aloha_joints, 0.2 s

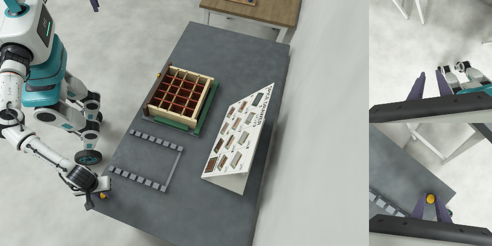R joints -46 102 18 48 116 -75 -129, 328 -741 22, 0 0 -100, -100 0 0, 28. L joints -38 110 61 125 115 -97 47, 331 301 196, 0 0 -100, -9 -100 0, 34. Torso joints 353. Base. Camera 624 -1028 1021, 9 50 -86, 99 -17 0
[-0.671, 1.926, 1.065, 2.179, 2.007, -1.692, 0.825, 0.27, -0.809, 1.772, 0.318, 0.838, 2.024, -1.307, -2.250, 0.22, 0.353, 0.000, 0.000, 0.000]

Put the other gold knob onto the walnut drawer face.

[-0.671, 1.925, 1.065, 2.179, 2.007, -1.693, 0.825, 0.27, -0.627, 1.733, 0.281, 0.900, 1.897, -1.377, -2.200, 0.00, 0.353, 0.000, 0.000, 0.000]
